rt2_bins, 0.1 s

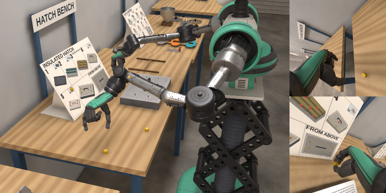R 618 -105 100, 0 1 -100, 86 -51 0, 10, tips 15 36 123, 23 61 125, 6 60 125, -10 41 58, -22 40 53. L 498 476 139, -13 35 -93, -85 -52 -7, 44, tips 15 -6 124, 15 -87 126, 6 -44 74, -10 -40 66, -21 -39 59. Base. Camera 61 1415 831, 22 -85 -48, -96 -26 1

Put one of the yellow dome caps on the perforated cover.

0 128 128 133 128 128 128 255 128 128 128 128 128 128 128 128 128 128 129 127 128 129 127 128 128 128 128 128 128 138 128 128 128 128 128 128 128 128 128 128 128 128 128 128 128 128 128 128
